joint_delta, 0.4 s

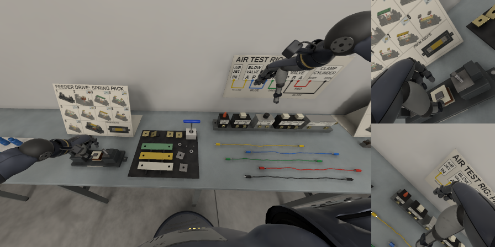R joints 2 111 11 117 95 -60 34, 467 -380 357, 0 0 -100, 100 0 0, 96, tips 15 -12 123, 21 106 124, 4 106 125, -13 107 122, -28 104 102. L joints 62 79 -83 109 58 -37 33, 505 375 80, 1 -1 -100, -98 18 -1, 27, tips 15 -17 124, 15 -75 125, 6 -43 74, -10 -41 66, -21 -39 59. Torso joints 767. Base. Camera 127 -14 620, 65 -12 -75, -18 -98 0

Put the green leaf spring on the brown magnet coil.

R500501501499502500500500t500500500 L568442493592431377633499t500498500i500499500m500500500r500501500l500500500 T499 B500500500
